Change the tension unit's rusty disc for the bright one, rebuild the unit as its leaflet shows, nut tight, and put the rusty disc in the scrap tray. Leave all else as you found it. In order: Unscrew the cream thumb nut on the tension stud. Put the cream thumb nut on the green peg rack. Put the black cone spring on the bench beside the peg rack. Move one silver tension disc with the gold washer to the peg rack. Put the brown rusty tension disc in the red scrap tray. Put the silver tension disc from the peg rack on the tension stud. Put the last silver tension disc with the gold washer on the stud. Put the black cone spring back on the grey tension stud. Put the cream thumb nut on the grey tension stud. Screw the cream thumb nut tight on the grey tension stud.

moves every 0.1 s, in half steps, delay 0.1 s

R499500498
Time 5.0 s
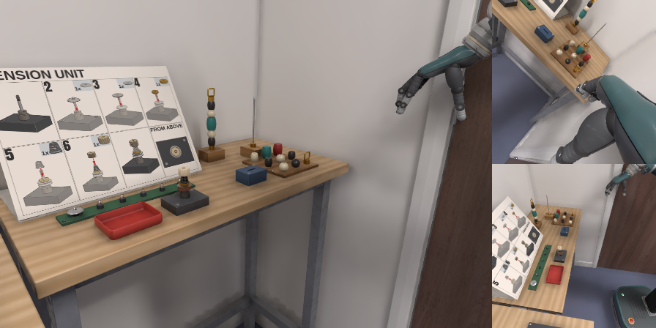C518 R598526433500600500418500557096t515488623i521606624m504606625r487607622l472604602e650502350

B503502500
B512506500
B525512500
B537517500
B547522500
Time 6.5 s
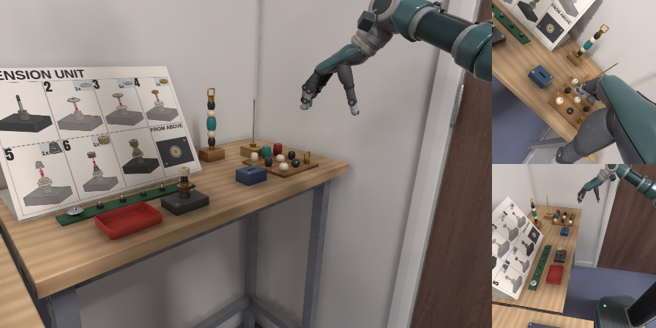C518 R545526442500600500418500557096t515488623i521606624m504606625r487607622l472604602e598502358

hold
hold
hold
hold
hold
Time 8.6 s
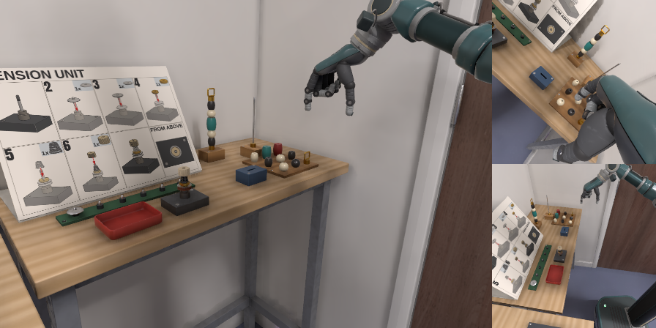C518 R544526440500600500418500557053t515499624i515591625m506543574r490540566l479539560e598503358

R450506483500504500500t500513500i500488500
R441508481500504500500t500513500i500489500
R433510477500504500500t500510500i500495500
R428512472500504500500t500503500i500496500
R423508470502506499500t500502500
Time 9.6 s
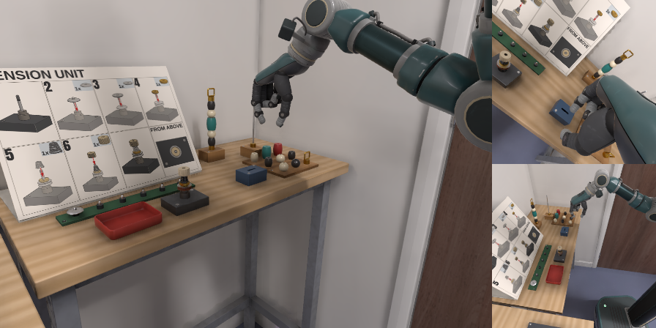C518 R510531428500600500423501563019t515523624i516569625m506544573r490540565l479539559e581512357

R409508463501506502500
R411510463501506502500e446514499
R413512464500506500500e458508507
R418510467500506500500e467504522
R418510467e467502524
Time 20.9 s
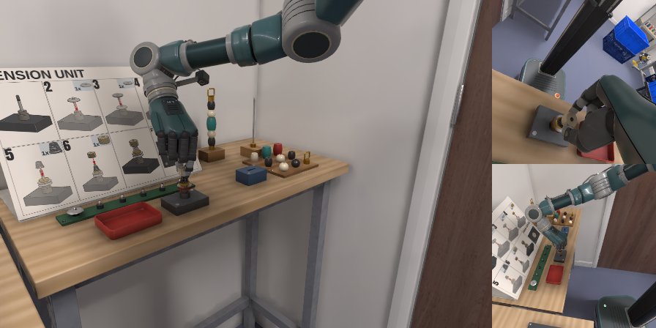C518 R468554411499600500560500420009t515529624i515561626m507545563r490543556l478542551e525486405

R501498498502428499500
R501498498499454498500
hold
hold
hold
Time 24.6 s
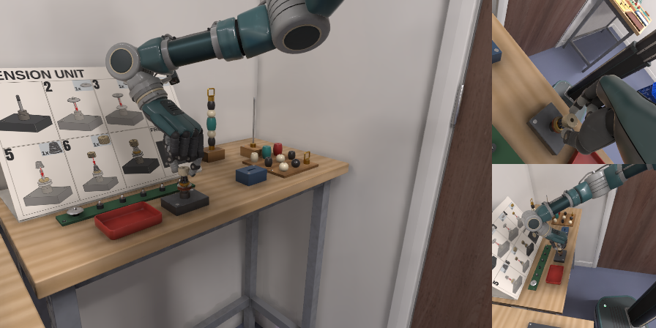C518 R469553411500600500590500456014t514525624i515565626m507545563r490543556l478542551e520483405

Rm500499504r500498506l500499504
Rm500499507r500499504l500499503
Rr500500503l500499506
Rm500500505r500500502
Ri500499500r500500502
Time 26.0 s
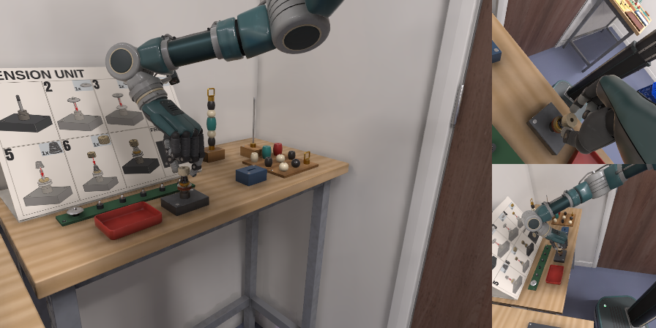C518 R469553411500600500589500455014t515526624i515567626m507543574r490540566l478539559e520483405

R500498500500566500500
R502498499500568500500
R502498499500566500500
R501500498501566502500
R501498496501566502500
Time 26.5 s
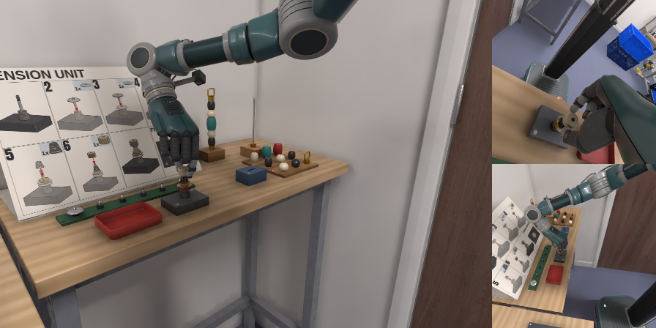C518 R469554411500600499560499420014t515526624i515567626m507543574r490540566l478539559e525485406

R501498498500566500500
R501498498500566500500
R501500498500568500500
R501500498500568500500
R501498498501566502500
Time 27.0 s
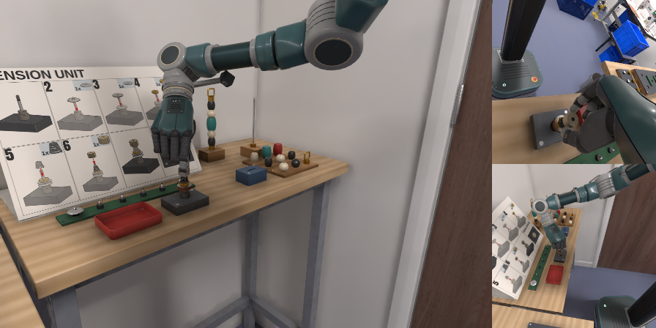C518 R469554411500600500500500400014t515526624i515567626m507543574r490540566l478539559e538489406

R501498498501566502500
R501498496500566500500
R501500496500566500500
R499500498500566500500
R499500498501568502500
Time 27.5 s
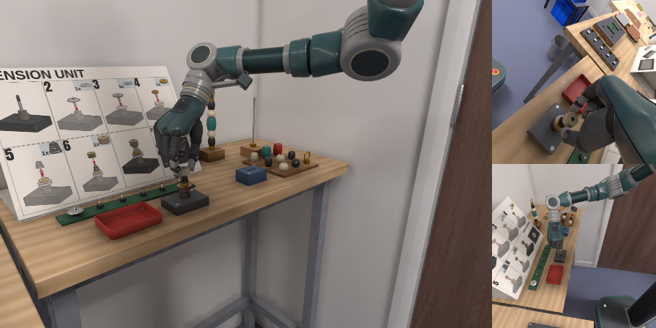C518 R469553411500600500446500416014t515526624i515567626m507543574r490540566l478539559e553494403

R499498498501568502500
R501498498500566500500
R501500496500566500500
R501500496502566499500
R501498496502560499500
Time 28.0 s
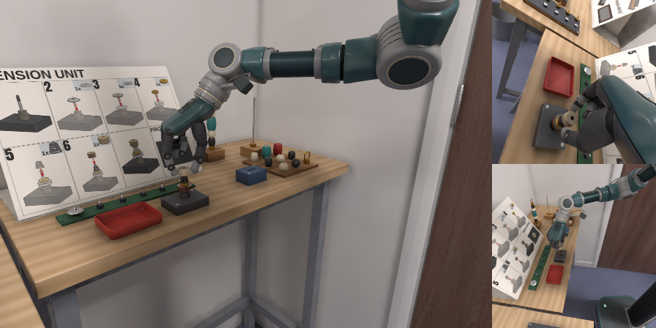C518 R469554411500600500408500460014t515526624i515567626m507543574r490540566l478539559e566496398

R499498496501554502500
R499500496501552502500
R499500496500552500500
R499498496500550500500
R499498496500546500500
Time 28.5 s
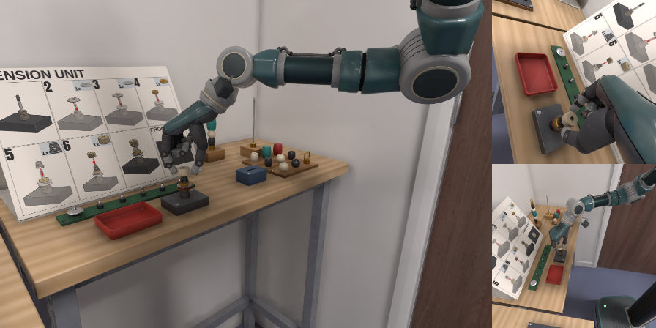C518 R468554411499600500400499507014t515526624i515567626m507543574r490540566l478539559e572502390

R501500496502546499500
R501500498502544499500
R499498498500532500500
hold
hold
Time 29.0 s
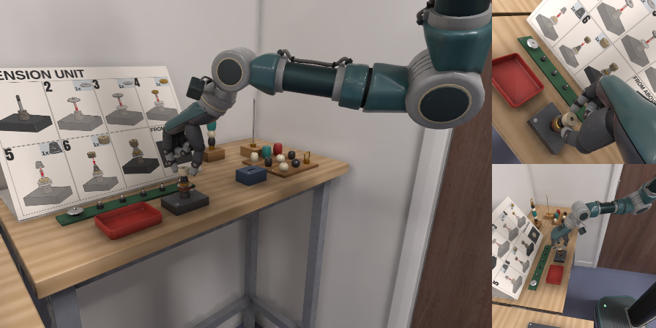C518 R468553411499600500410499543014t515526624i515567626m507543574r490540566l478539559e570509378

hold
hold
hold
hold
Rt500503501i500495500
hold
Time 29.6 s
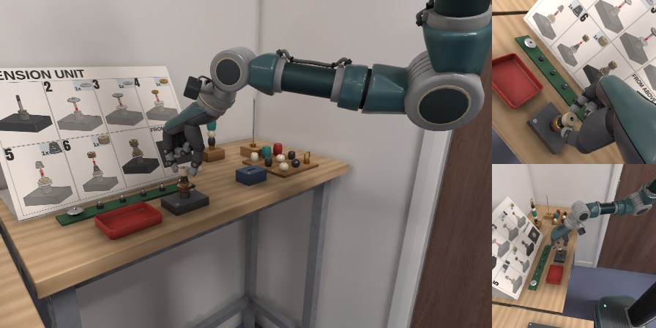C518 R468553411499600500410499544014t515527624i515567626m507543574r490540566l478539559e570509377

Rt500504501i500494500
Rt500505500
Rt500504499i500496499
Rt501508497i501492497m500500499r500500498l501501499
Rt501512496i502488496m500500497r500500497l501501497
Ri502488496
Rm500500497r500500497
Rm500500497r500500497l500500498
Rm500500497l500500498
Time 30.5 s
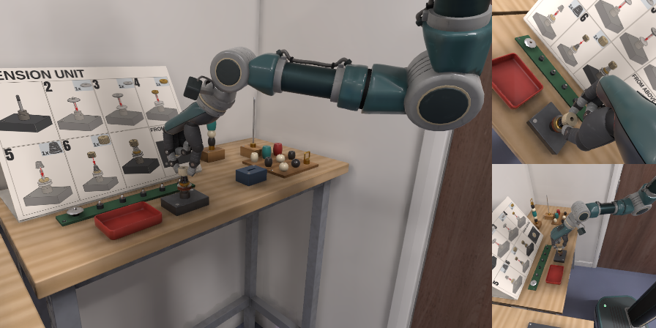C518 R468553411499600500410499544008t515530624i515562625m507543570r490540562l479540556e570509377

Rm500500497r500500497l500501498
hold
Rm500500497r500501497l500501498
hold
Rm500500497r500501498l500501498
hold
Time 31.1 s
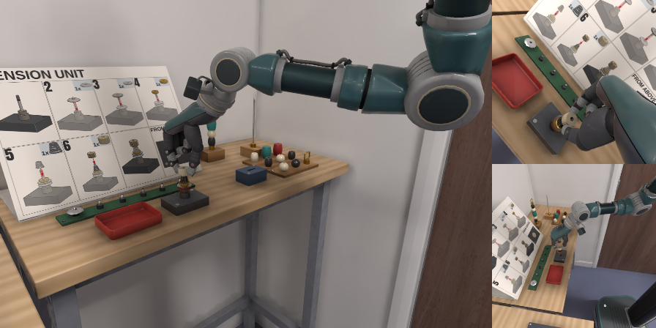C518 R468553411499600500410499544008t515530624i515562625m507543565r490541558l478541552e570509377

hold
Rm500501499r499501499l500500499
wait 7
R501498498502494499500
R501500496502478499500
R501500498500464500500
R501498498500458500500
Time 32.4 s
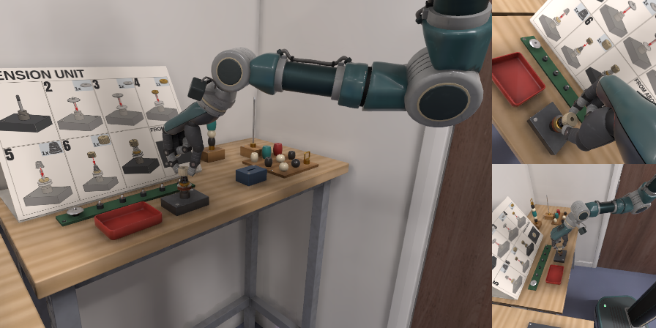C518 R468554411500600501407499536008t515530624i515562625m507544563r490542556l478542551e570508379

R501498498500456500500
R501498496500456500500
R501498498500456500500
R501498498500454500500
R501498496498452501500
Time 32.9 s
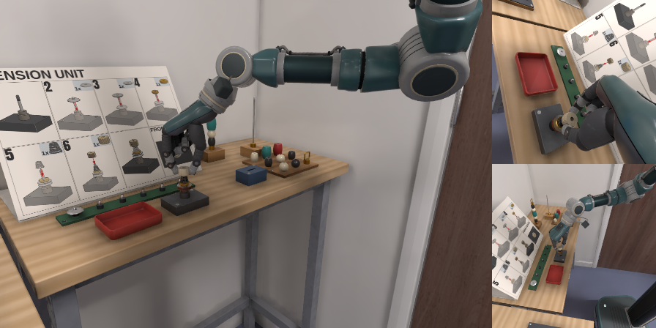C518 R468553411499600501400499498008t515530624i515562625m507544563r490542556l478542551e572500392

R501500496498452501500
R501500498500452500500
R501498498500450500500
R501498498500440500500
R501500498500430500500
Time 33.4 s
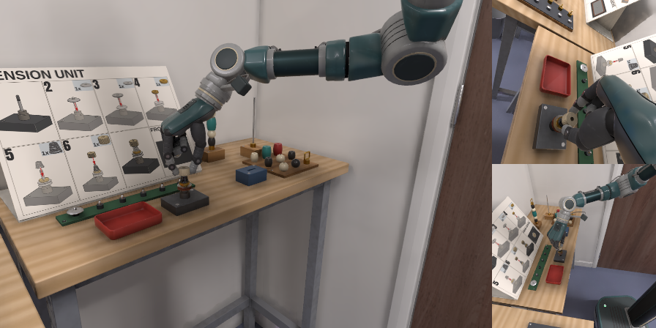C518 R468553411499600500410499457008t515530624i515562625m507544563r490542556l478542551e567494400

R501500498500424500500
R499498496500420500500
R499498496502418499500
R501498496502416499500
R501498498501416498500
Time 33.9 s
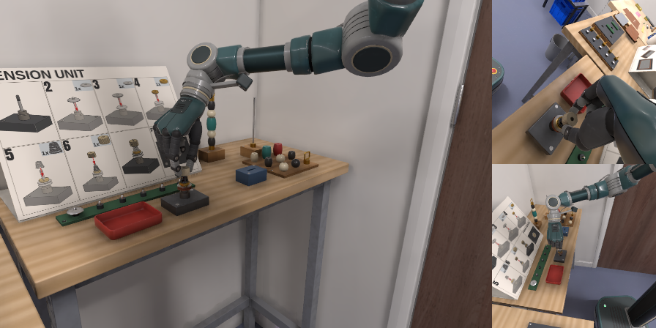C518 R468553411499600500456500410008t515530624i515562625m507544563r490542556l478542551e552491406

R501498498499414498500
R501498498500414500500
R501498498500414500500
R501498498502414499500
R501498498502414499500
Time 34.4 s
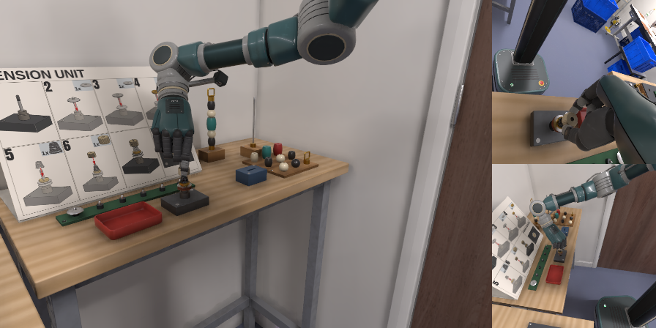C518 R468553411499600499529499404008t515531624i515562625m507544563r490542556l478542551e533487407

R501498498502414499500
R501498498502414499500
R501498498502414499500
R501498498499434498500
R501498498499466498500
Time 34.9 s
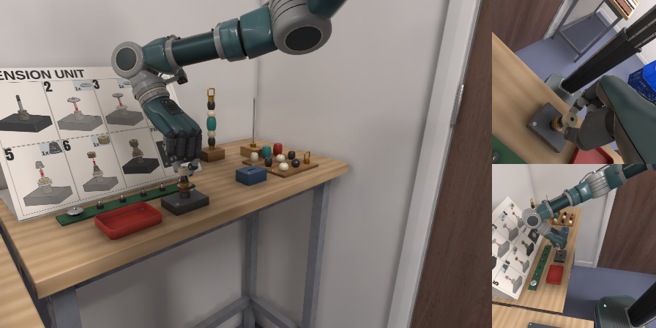C518 R468553411500600500586500449008t515530624i515562625m507544563r490542556l478542551e521483405

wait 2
R501498498500500500500
hold
R501496496
Re495492505
hold
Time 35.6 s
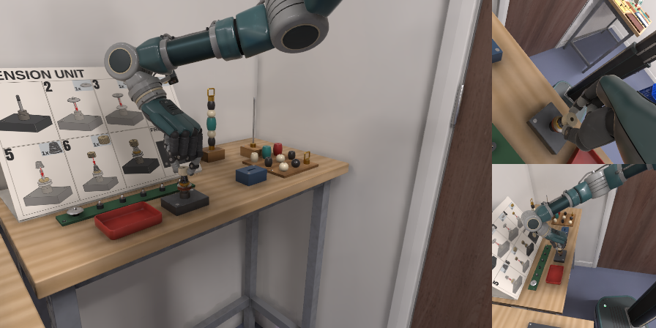C518 R469553411501600499590499456008t515530624i515562625m507544563r490542556l478542551e519482405

R501494498
Re497492505
R501498496
hold
hold
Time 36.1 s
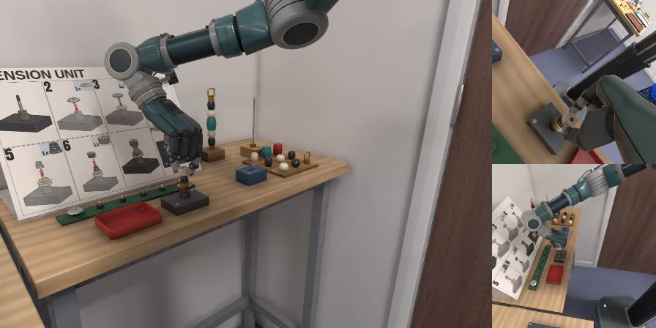C518 R469553411500600499590499456008t515530624i515562625m507544563r490542556l478542551e519481407

R501498498
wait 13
Rt501507498i501493498
Rt500501500i500499500
Rt500499500i500501500
Rt500498500i500502500
Rt500498500i500502500
Rt500498500i500502500
Ri500502500
Ri500502500m500499505r500499504l501498502
Rm500499507l501497503
Rm499499507r500499507l501498505
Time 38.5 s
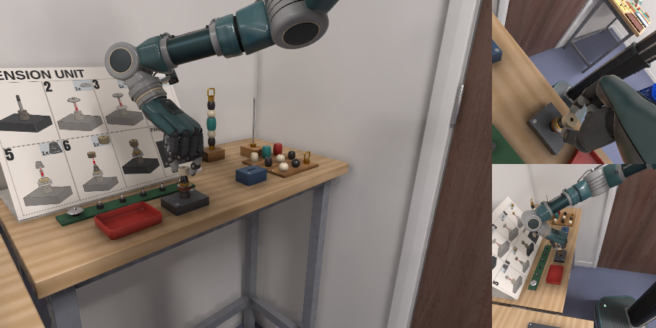C518 R469553411500600499590499456014t515526624i515566625m507544564r490542557l478541551e519481407

Rm499498504
Rm499499503r500500504l500500503
Rm500500502
Rm500502503r500500502l500500502
Rm500501501
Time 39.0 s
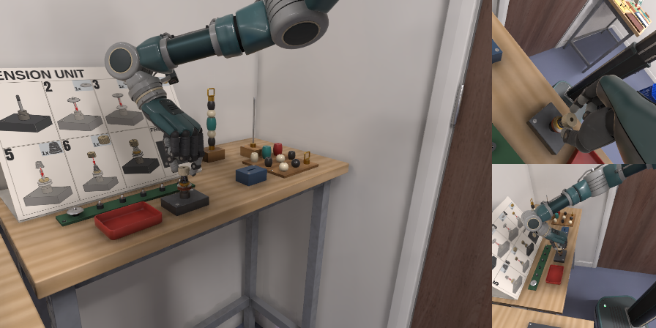C518 R469553411500600499590499456014t515526624i515567626m506542572r490541565l478539557e519481407

Rm500501501l500500502
hold
Rm500501501
hold
Rm500500501
R501500498500502500500
R501500498500524500500
R501498498500548500500
R501498498500564500500
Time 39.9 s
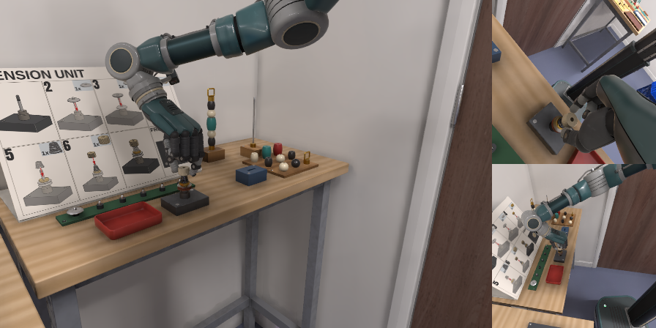C518 R468553411500600499588499452014t515526624i515567626m506543575r490541566l478539559e519481406

R501500498500566500500
R499500498500566500500
R501498498500566500500
R501498498501568502500
R503498497501568502500
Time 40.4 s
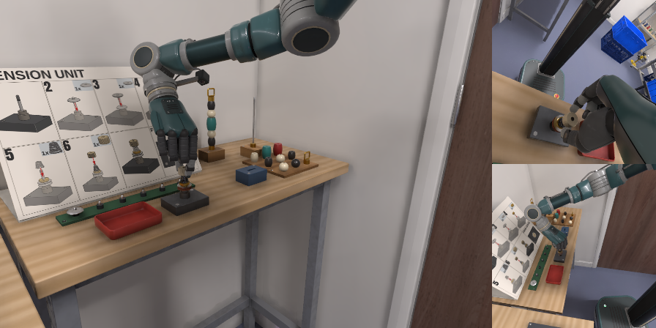C518 R468553411500600499548499412014t515526624i515567626m506543575r490541566l478539559e526484407

R503498497500566500500
R501498498500566500500
R499500496500566500500
R501500498501568502500
R501500498501566502500
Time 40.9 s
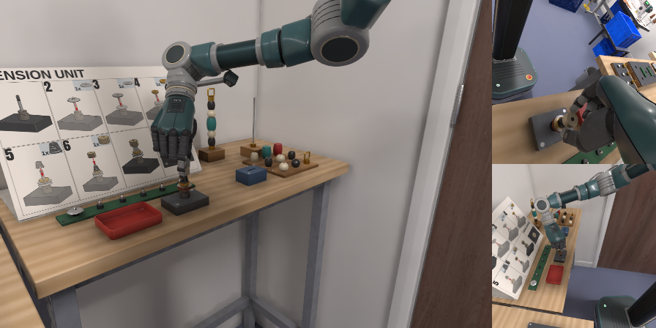C518 R468553411500600499492499400014t515526624i515567626m506543575r490541566l478539559e540488408

R501498498500566500500
R501498496500566500500
R501500498500568500500
R501500498501568502500
R499498498501566502500
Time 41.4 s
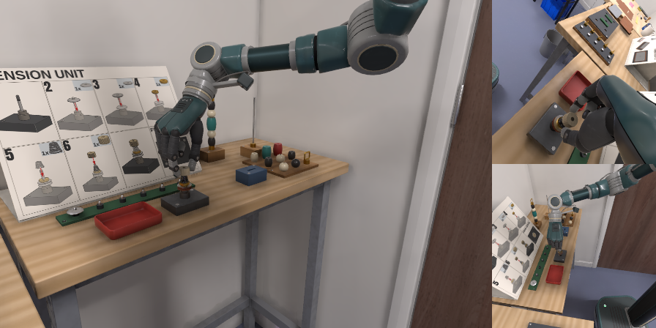C518 R469553411500600500438500421014t515526624i515567626m506543575r490541566l478539559e556491406

R501498496501566502500
R501500496500566500500
R501500496500566500500
R499498496500560500500
R498498494500554500500
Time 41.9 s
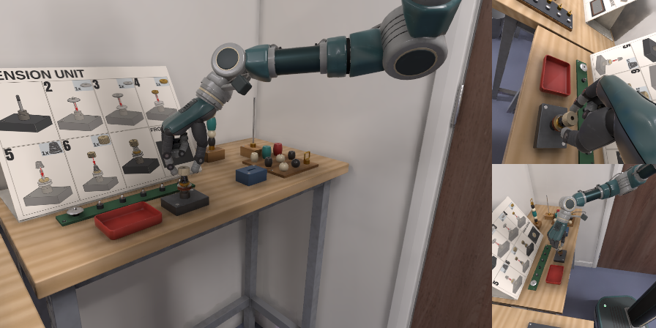C518 R469553411499600500405499468014t515526624i515567626m506543575r490541566l478539559e569492402

R499500496500550500500
R501500496500548500500
R501498496502546499500
R499498496502546499500
R499500496500546500500
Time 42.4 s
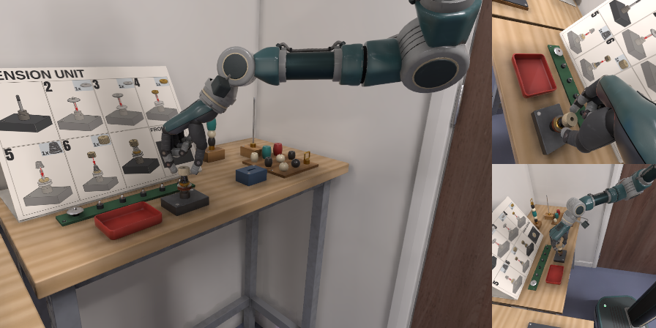C518 R468553411499600500401499511014t515526624i515567626m506543575r490541566l478539559e573498395

R501500496500544500500
R501500496502538499500
R499498498502524499500
R499500498
hold
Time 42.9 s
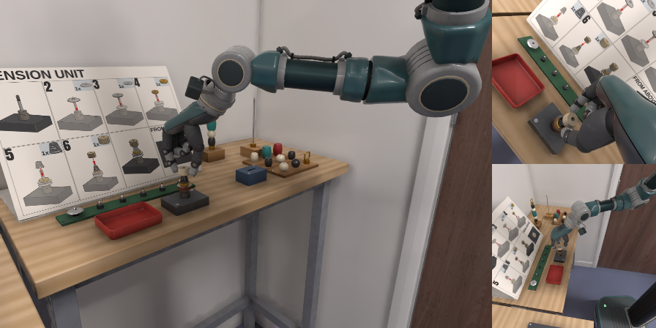C518 R468553410499600500410499543014t515526624i515567626m506543575r490541566l478539559e572505384

hold
hold
R501498498
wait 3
Rt500504500i500496500
Rt500506500i500495500
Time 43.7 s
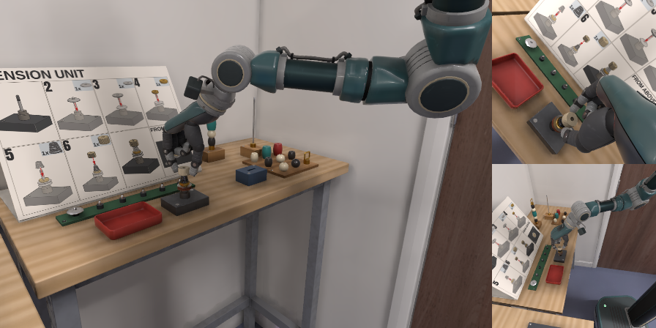C518 R468553411500600501410499543014t515526624i515567626m506543575r490541566l478539559e572505384

Ri500495500
Rt500505500i500499500
Rt500504499i500495499m500500499
Rt501508497i501491497m500500497r500500498l501501498
Rt501511496i502487496r500500497
Rm500500497l501501497
Rt501512497m500500497r500500497
Rm500500497r500500497l500500498
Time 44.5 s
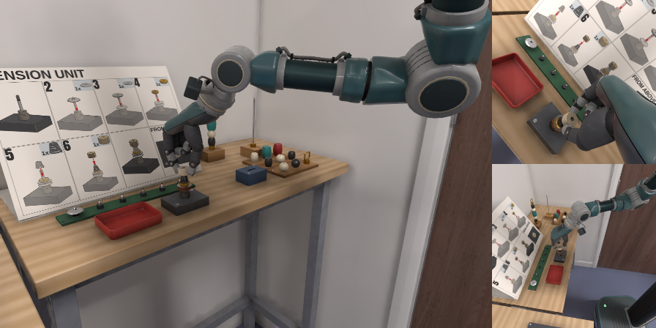C518 R468553411500600501410499543008t515531624i515563625m506544571r490541563l479540557e572505384

Ri502488496m500500497l500500498
Rm500500497r500500497l500500498
hold
Rm500500497r500501497l500501498
hold
Rm500500497r500501498l500501498
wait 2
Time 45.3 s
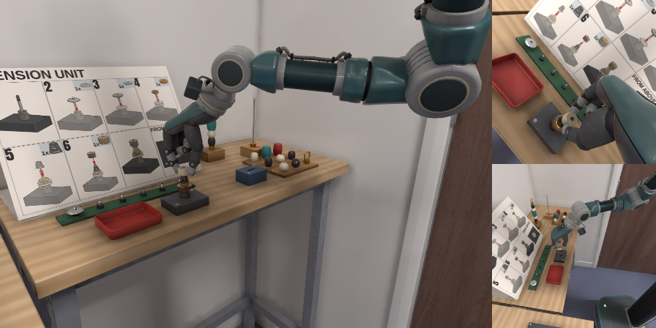C518 R468553411500600501410499544008t515531624i516563625m507544564r490542557l478541552e572505384

Rm500501499r500501499l500501499
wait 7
R499498496500496500500
R499498496500480500500
R499498498500466500500
R501498498500458500500
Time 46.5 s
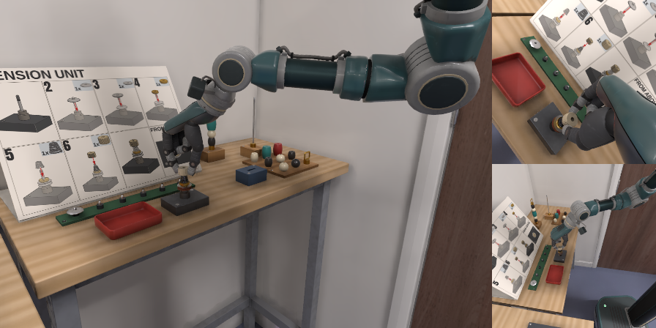C518 R468553411500600501407500536008t514531624i516562625m507545563r490542556l478542551e572504386

R501498498500456500500
R501498498501456502500
R499498498501458502500
R501498496500458500500
R501498498500456500500
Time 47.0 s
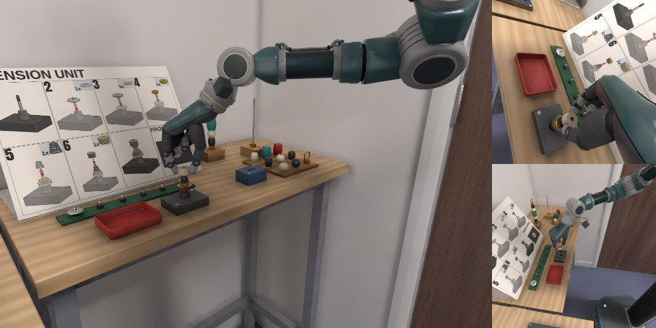C518 R468553411499600501400499500008t515531624i516562625m507545563r490542556l478542551e573496397

R501498498498456501500
R499498498498456501500
R499498498500456500500
R501498496500450500500
R501498496500438500500
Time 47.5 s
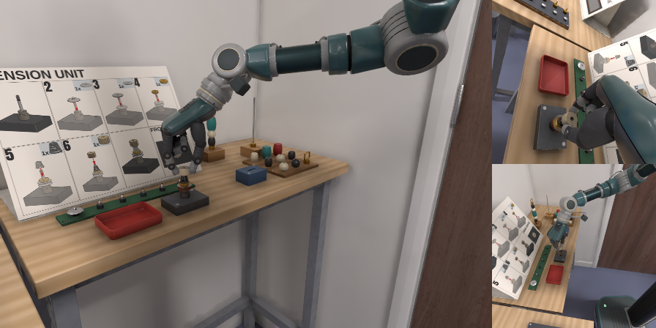C518 R468553411499600500407499462008t515531624i516563625m507545563r490542556l478542551e569490404

R499498498500426500500
R499498498500420500500
R501498496500418500500
R501498496502418499500
R501498496502418499500
